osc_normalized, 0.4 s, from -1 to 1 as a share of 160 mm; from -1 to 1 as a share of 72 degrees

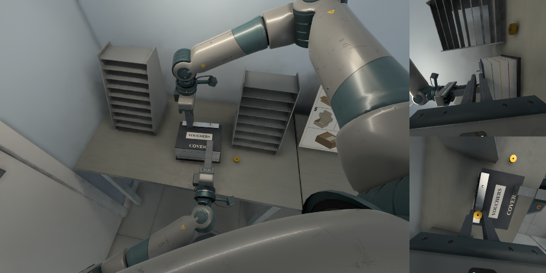R 591 -117 120, 0 0 -100, -93 37 0, 23. L 464 -156 110, 92 -40 1, 1 -1 -100, 10. Base. Camera 121 -23 713, 53 -18 -83, -31 -95 0

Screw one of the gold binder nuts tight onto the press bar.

[0.002, -0.001, 0.000, 0.001, 0.000, -0.322, 0.71, 0.000, 0.000, 0.000, 0.000, 0.000, 0.000, 0.83, 0.000, 0.000, 0.000]
